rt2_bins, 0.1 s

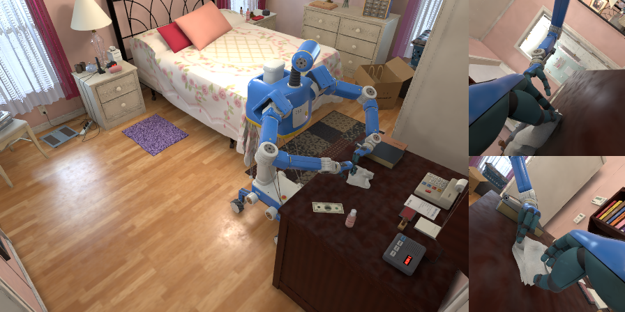R 540 -91 895, 19 37 -91, 41 81 42, 28, tips 15 26 124, 21 69 126, 5 68 125. L 515 20 864, 11 -65 -76, 2 76 -65, 0, tips 13 -39 125, 17 -52 126, 6 -45 62. Base. Camera 1011 -1387 2121, -55 51 -66, 69 72 -2

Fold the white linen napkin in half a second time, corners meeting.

0 128 127 128 130 128 127 180 128 128 128 128 128 128 128 128 128 128 128 128 128 128 128 255 128 128 128 128 128 128 128 128 128 128 128 128
